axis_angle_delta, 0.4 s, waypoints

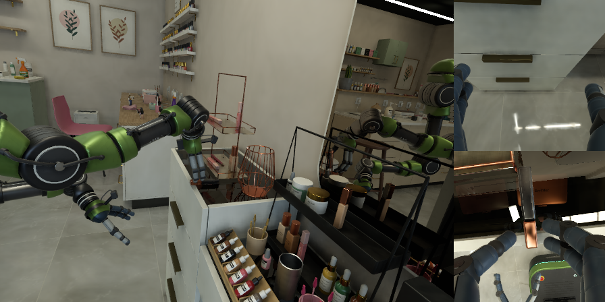R 720 157 894, 21 0 -98, -2 -100 0, 30, tips 0 -24 145, 12 23 146, -12 24 146. L 502 227 674, 76 -5 -65, -8 -100 -2, 126, tips 0 75 145, 12 -74 147, -12 -74 147. Camera 503 -580 1231, 38 88 -30, 93 -36 11

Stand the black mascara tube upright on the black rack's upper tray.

right position: 0.3 -0.1 -1.8; rotation: 0.03 1.00 0.00 2.9; gripper: 2.6; thumb: 0.0 0.2 0.0; index: 0.0 -0.2 0.0; middle: 0.0 -0.2 0.0
left position: 0.0 0.0 0.0; rotation: 0.71 -0.65 0.27 0.1
